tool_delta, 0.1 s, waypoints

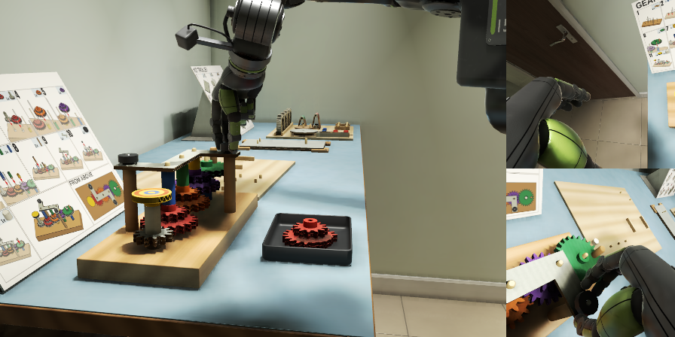R -42 138 876, 0 100 0, -34 0 94, 30, tips 14 25 124, 24 70 125, 5 70 125, -10 43 56, -22 42 51. L 31 -163 588, 0 100 0, 93 0 36, 96, tips 15 12 123, 21 -106 124, 4 -106 125, -13 -107 122, -28 -104 102. Base. Camera 1108, 0 20 98, 100 0 0

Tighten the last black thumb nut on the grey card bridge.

R499500500500500447501t500499500i500500500m501501500r500499504l500499503 L500501499500500500500 B500500500
